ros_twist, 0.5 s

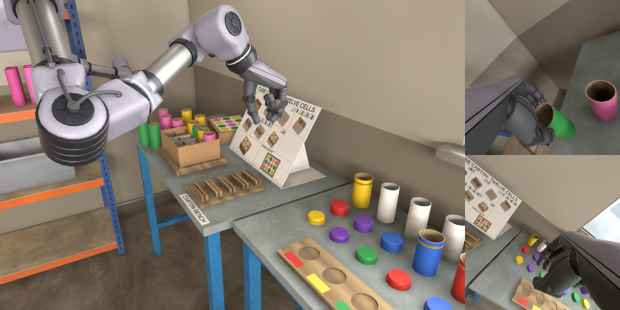R 438 -381 1133, 1 1 -100, 100 -1 1, 21, tips 15 29 124, 22 65 125, 5 65 125, -11 40 66, -27 37 60. L 394 699 931, 1 1 -100, -64 -77 -1, 44, tips 15 -17 124, 23 -76 125, 5 -75 125, -12 -41 57, -27 -39 53. Base. Camera 36 -1027 1374, 41 82 -40, 89 -46 -4

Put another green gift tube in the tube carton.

right_twist: {linear: {x: 0.000, y: 0.000, z: 0.000}, angular: {x: 0.00, y: 0.00, z: 0.00}}
right_gripper: {position: 0.021}
right_thumb: {thumb_x: 0.000, thumb_y: 0.000, thumb_z: 0.000}
right_index: {index_x: 0.000, index_y: 0.000, index_z: 0.000}
right_middle: {middle_x: 0.000, middle_y: 0.000, middle_z: 0.000}
right_ring: {ring_x: 0.000, ring_y: 0.000, ring_z: 0.000}
right_little: {little_x: 0.000, little_y: 0.000, little_z: 0.000}
left_twist: {linear: {x: 0.023, y: -0.145, z: 0.156}, angular: {x: -0.01, y: -0.04, z: 0.02}}
left_gripper: {position: 0.029}
left_thumb: {thumb_x: 0.000, thumb_y: 0.000, thumb_z: 0.000}
left_index: {index_x: 0.000, index_y: 0.000, index_z: 0.000}
left_middle: {middle_x: 0.000, middle_y: 0.000, middle_z: 0.000}
left_ring: {ring_x: 0.000, ring_y: -0.003, ring_z: -0.003}
left_little: {little_x: 0.000, little_y: -0.002, little_z: -0.003}
cmd_vel: {linear: {x: 0.000, y: 0.000}, angular: {z: 0.000}}
